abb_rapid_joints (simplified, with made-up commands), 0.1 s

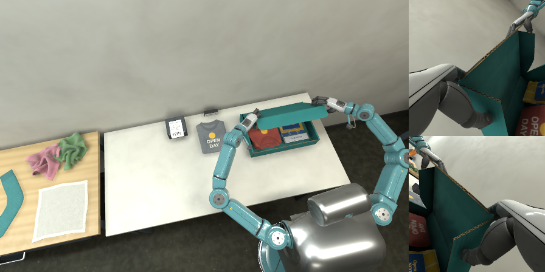R joints 122 49 -76 80 117 -39 -23, 727 -175 227, 42 46 -78, 52 58 62, 51, tips 15 14 124, 22 80 126, 4 80 126. L joints 121 48 -74 80 115 -40 -23, 728 171 227, 42 -46 -79, -52 59 -62, 50, tips 14 -14 125, 21 -80 125, 4 -80 125. Torso joints 74. Base. Camera 170 503 1344, 43 -4 -90, -20 -98 -5
T_ROB_R: MoveAbsJ [121.9,49.1,-76.3,80.4,116.7,-39.4,-22.8], v10, fine, tool0;
T_ROB_R: g_MoveTo 50.8;
T_ROB_R: Set_thumb [14.8,13.9,124.1];
T_ROB_R: Set_index [21.7,79.7,126.1];
T_ROB_R: Set_middle [4.2,79.7,125.6];
T_ROB_L: MoveAbsJ [120.7,48.2,-74.1,79.9,115.0,-40.5,-22.5], v10, fine, tool0;
T_ROB_L: g_MoveTo 50.4;
T_ROB_L: Set_thumb [14.2,-14.3,124.7];
T_ROB_L: Set_index [20.8,-79.6,125.2];
T_ROB_L: Set_middle [3.7,-79.8,125.0];
Set_torso [74.4];
Set_base [0.0,0.0,0.0];

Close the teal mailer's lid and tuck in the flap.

T_ROB_R: MoveAbsJ [121.3,50.2,-76.6,83.0,115.9,-37.6,-21.5], v150, fine, tool0;
T_ROB_R: g_MoveTo 47.1;
T_ROB_R: Set_thumb [18.7,17.3,123.7];
T_ROB_R: Set_index [21.8,79.2,126.1];
T_ROB_L: MoveAbsJ [119.9,49.4,-74.4,82.5,114.4,-38.8,-21.1], v150, fine, tool0;
T_ROB_L: g_MoveTo 48.1;
T_ROB_L: Set_thumb [19.1,-17.1,123.7];
T_ROB_L: Set_index [20.9,-79.0,125.9];
T_ROB_L: Set_middle [3.7,-80.1,125.1];
Set_base [0.0,0.2,0.0];
